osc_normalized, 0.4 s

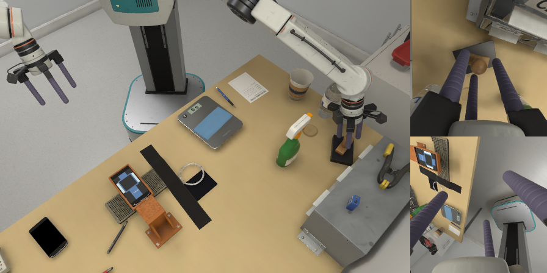R 594 -165 240, 30 30 -91, 29 -93 -21, 116. L 628 807 82, 22 22 -95, 95 -28 16, 52. Camera 1229 370 980, -55 -6 -83, -6 100 -3

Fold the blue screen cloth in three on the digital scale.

[-0.001, -0.002, 0.000, 0.000, 0.000, 0.000, -1.00, -0.173, -0.206, 0.434, 0.000, 0.000, 0.000, 0.11]
